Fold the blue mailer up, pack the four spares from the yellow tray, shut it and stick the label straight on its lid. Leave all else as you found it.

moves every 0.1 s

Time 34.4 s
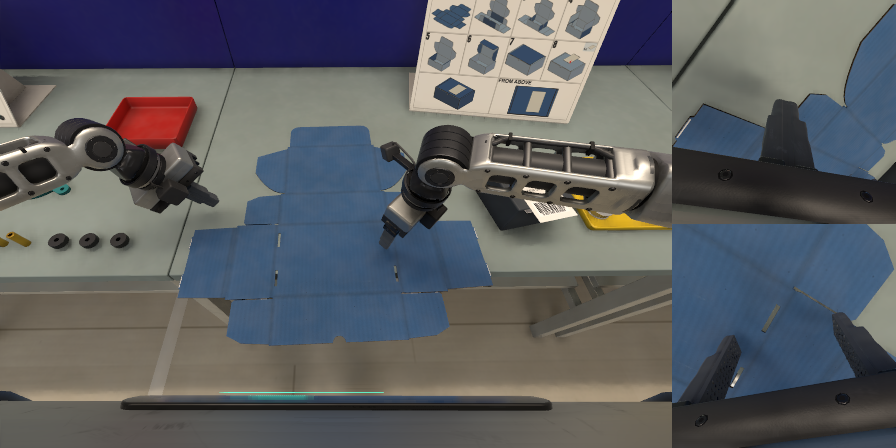C557 R529618324495599513566494575085e598553290 L438615339541588524572452551000e380549266 E500557

R473499484497477497500 L498496507495486483500
R473499485497476497500 L499496507494486483500
R473499486497476497500 L499496508494487483500e500502498
R474500485496477497500 L500497508493488483500
R474500485496477497500 L501497508492488483500
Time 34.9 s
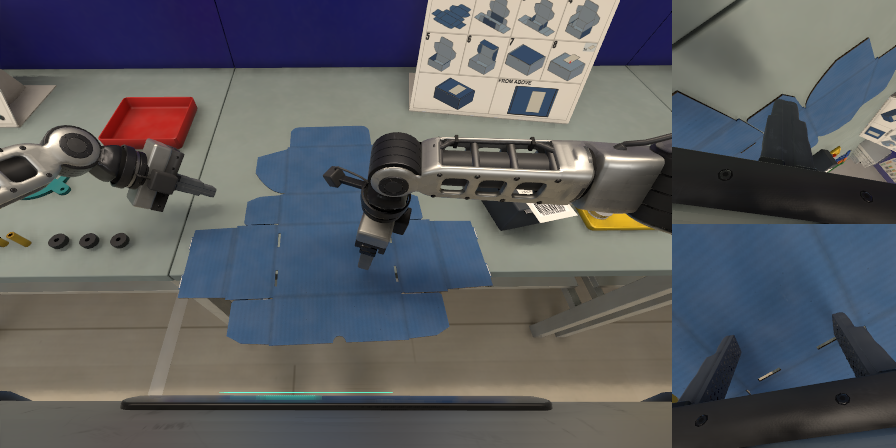C557 R516618316497600506530496595085e586554298 L437613343560575528542441570000e380551263 E500557

R475501486497477497500 L502498508491488483500
R480509488498481497500 L503499508491488483500
R486517491499487498500e482505504 L504499509490488484500
R493518495499494499500e490505501 L504499510490489484500
R497512499501498500500 L504499510490490483500
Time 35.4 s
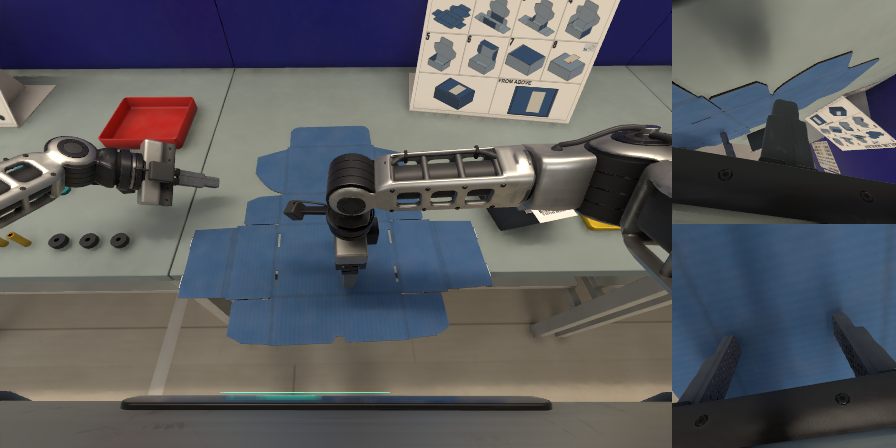C557 R505623310501600500496500600085e575556301 L439612349576557532502450586000e383557264 E500557

R499505500508500501500 L505500510489490483500
R500500500515500501500 L505500510489490483500
R501500499518501501500 L505500511489490483500
R501500499518501501500 L504500511488490483500
R501500499518500501500 L504500511488490483500
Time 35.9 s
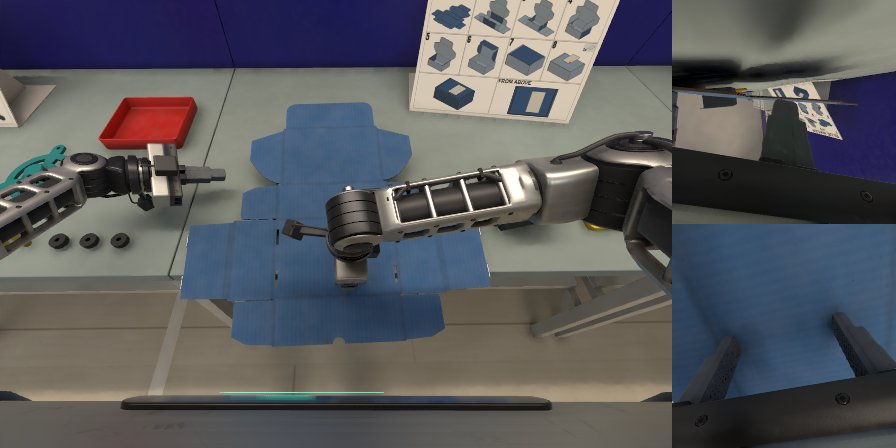C557 R505623309499597526496474597085e576557301 L441612355585537537471474592000e389564267 E500557

R500500499517500501500 L507500511490492484500e515518502
R500501500510500501500 L517502508493497489500e519519505
L528504504496503494500
R500502501501501500500 L533505503498506497500
L533505503499507497500
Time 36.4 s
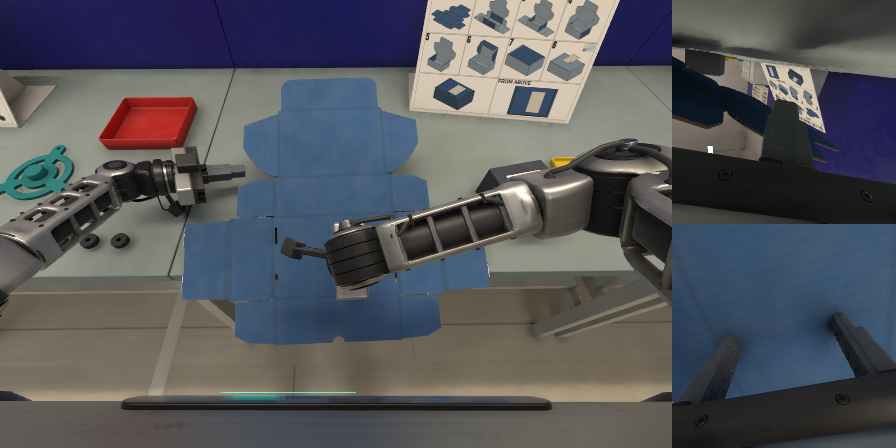C557 R504622309499591541496459591084e574558300 L452613358590526535466492594000e398572272 E500557

L533504503499507496500
R500503501499500501500 L530505502499506497500
R501505501492500500500 L518503502499504498500
R501508502485501500500
R501509502483501500500 L500500501
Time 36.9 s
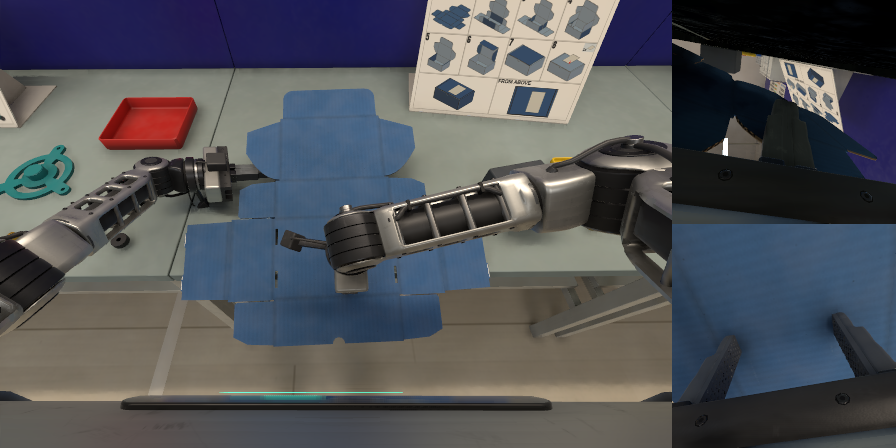C557 R504623309499596529495471595084e575557301 L464615359594521526474495597000e408574279 E500557

R501510502483501500500
R501511502482501499500
R501511501483501499500
R501510501490501500500
hold
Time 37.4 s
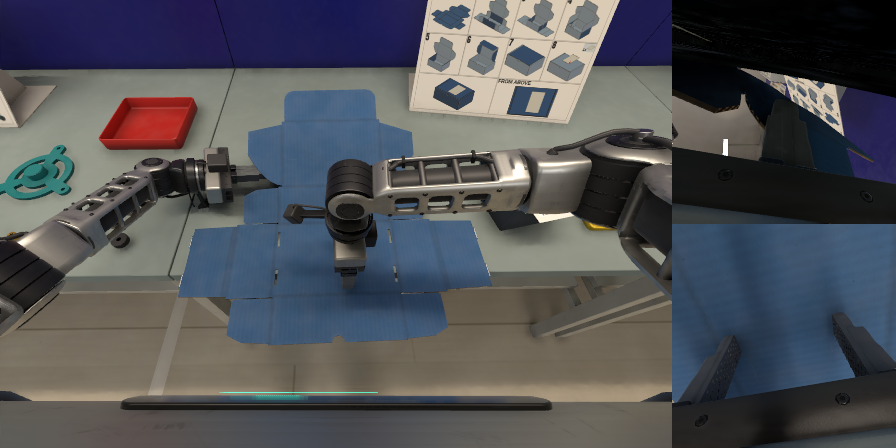C557 R504624310500600502496498600084e575556301 L465615359594522526475495597000e408575279 E500557

hold
hold
L506487492499503498500
L513476482498507495500
L516474473498510494500
